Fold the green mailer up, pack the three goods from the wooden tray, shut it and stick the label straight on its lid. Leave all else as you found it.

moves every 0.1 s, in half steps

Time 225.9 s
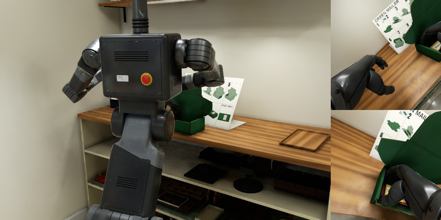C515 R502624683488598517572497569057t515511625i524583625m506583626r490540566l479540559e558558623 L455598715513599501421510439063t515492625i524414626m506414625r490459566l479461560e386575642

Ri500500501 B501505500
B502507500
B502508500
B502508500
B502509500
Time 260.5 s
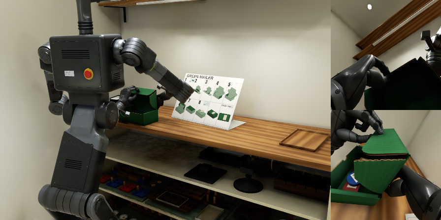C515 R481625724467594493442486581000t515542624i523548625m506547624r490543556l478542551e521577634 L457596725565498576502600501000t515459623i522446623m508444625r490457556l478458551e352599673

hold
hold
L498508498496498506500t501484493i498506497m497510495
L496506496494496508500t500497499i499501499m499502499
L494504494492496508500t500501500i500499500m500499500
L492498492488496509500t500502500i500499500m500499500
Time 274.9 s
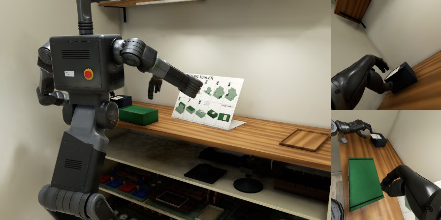C515 R477601714483599497483500598000t515542624i523549625m506547624r490543556l478542551e531570626 L404618787528554580476584452037t515480624i524428625m506428625r490460566l479461560e333587683

L518512535t500499500i500499500m501500500
L516502531t500493499i500502500m500503499r500500499l500500499
L516500531t500498500i500501500m500501500r500500501l500499500
L511500519t500495499i500502500m500503500r500500499
L504498508t500490498i500505499m500505499r500500497l500499498
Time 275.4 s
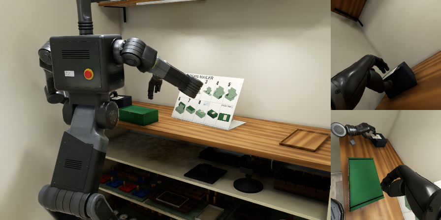C515 R477601714483599497483500598000t515542624i523549625m506547624r490543556l478542551e531570626 L408620795528553580477585452028t516474624i524431625m506432625r490460566l479460559e342586689

Lt499501500i500500501m500499500r500500501l500501500
Li500499501r500500501l500501501
hold
Li500499500
hold
L502498498
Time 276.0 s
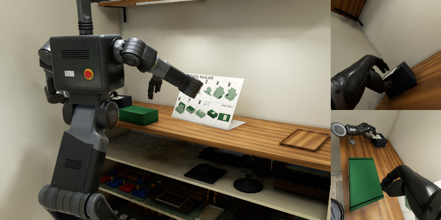C515 R477601714483599497483500598000t515542624i523549625m506547624r490543556l478542551e531570626 L408620795528553580477584452031t514476624i524430626m506430625r490460566l478461560e342586689

hold
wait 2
Lt501496500i500506499m500504500
L498498496i500506499
Lt500496500i500505500m500504500
Lt500496500i500503500m500504500
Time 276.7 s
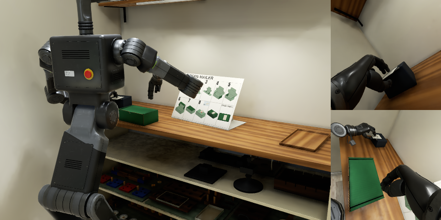C515 R477601714483599497483500598000t515542624i523549625m506547624r490543556l478542551e531570626 L408620795528553580477584452023t515473624i524435625m506434625r490460566l478461560e342587689

L500496498i500503500m500504500
Lt500497500i500504500m500504500
Lt500497500i500504500m500504500
Lt500497500i500504500m500504500
Lt500496500i500504500m500504500
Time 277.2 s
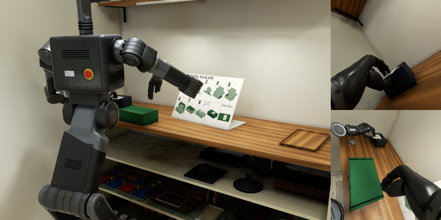C515 R477601714483599497483500598000t515542624i523549625m506547624r490543556l478542551e531570626 L408620795528553580477584452012t515468624i524441625m506440625r490460566l478461560e342587689

Lt500496500i500504500m500504500
Lt500496500i500504500m500504500
Lt500496500i500505500m500505500
Lt500496500i500499500m500505500
Lt500499500i500501500m500500499
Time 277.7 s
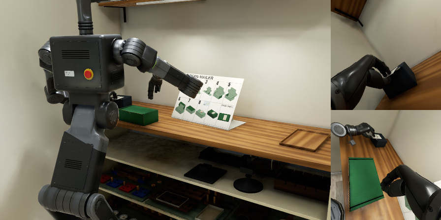C515 R477601714483599497483500598000t515542624i523549625m506547624r490543556l478542551e531570626 L408620795528553580477585452004t515464624i524445626m506445626r490460566l478461560e342586689

Lt500494498i499504498m500502498r500500499l501500499
Lt501490496i498507498m500505497r500500497l501500497
Lt501487495i498508497m499507497
Lt501490496r500500497l501500497
Li498508497m499507497r500500497l501499497
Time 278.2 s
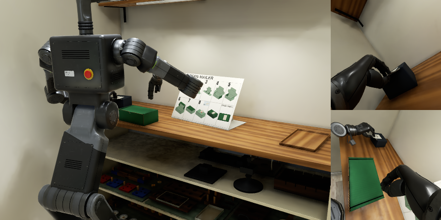C515 R477601714483599497483500598000t515542624i523549625m506547624r490543556l478542551e531570626 L408619795528553580477585452000t515459623i524445625m506446625r490460563l479461557e342586689

L498502496
Lr500500497l500500498
Li499508497r500499497l500500498
hold
R500498498500502500500
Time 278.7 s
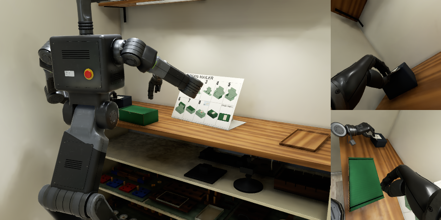C515 R477601714483598497483500598000t515542624i523549625m506547624r490543556l478542551e531570626 L408619795528553580477585452000t515459623i523446625m506446625r490460559l479460553e342586689

Lr500499498l500499498
hold
L498500494
L493488482504500500500r499499499l500499499
L486474471508500498500
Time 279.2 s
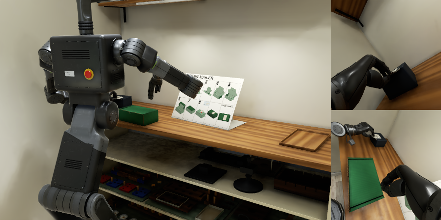C515 R477601714483598497483500599000t515542624i523549625m506547624r490543556l478542551e531570626 L408619795528552581477585453000t515459623i524446625m506447625r490458557l478459551e341587689

L480464457508500496500
R498496494 L480456455506500496500
L485450453
L491444448500500502500t501494498i499505498m500503498r500499500e450494471
L503444442498502502500t501495499m500503499e452492473
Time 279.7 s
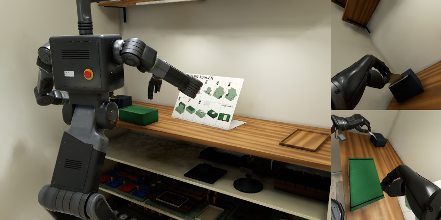C515 R477601714483598497483500599000t515542624i523549625m506547624r490543556l478542551e531570626 L404608783529549583479587456000t515459623i524448625m506448624r490458556l478459551e329587681

L514450433496504502500t501496499m500502499e459492476
L538462422496510502500e473498479
L559474415498514502500t501495499e489502485
L573482410498518500500e501508488
L575484410498518500500e507512490
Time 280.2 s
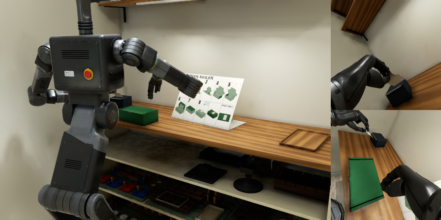C515 R477601714483598497483500599000t515542624i523549625m506547624r490543556l478542551e531570626 L413600766534551579474586456000t515459623i524448625m506448624r490457556l478459551e323586676

L577482410498518500500e512514491
L577482406498518500500e518514493
L573486406500516502500e522518491
L569494406500514502500e525522485
L565504412500510500500e535530478
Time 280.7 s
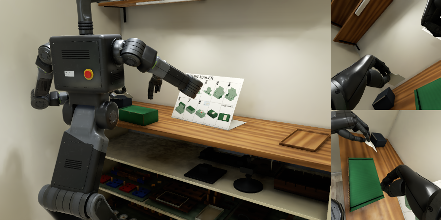C515 R477601714483598497483500599000t515542624i523549625m506547624r490543556l478542551e531570626 L434597741545553572466585459000t515459624i524448625m506448624r490457556l478459551e328591673

L562512419e543534472
L558518421e546538465
L556520421e548536461
L554522425502500498500e548534461
L552522431
